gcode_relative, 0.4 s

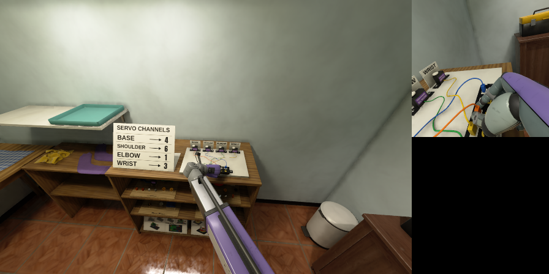R 692 315 50, 77 8 -63, 10 -100 -1, 0, tips 15 41 121, 16 62 122, 7 32 70, -8 29 64, -17 31 57. Base. Camera 41 197 705, 81 23 -55, 27 -96 0

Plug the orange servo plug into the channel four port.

G91 G1 X0.6 Y0.2 Z3.8 A3.0 B0.9 C0.0 S0.0
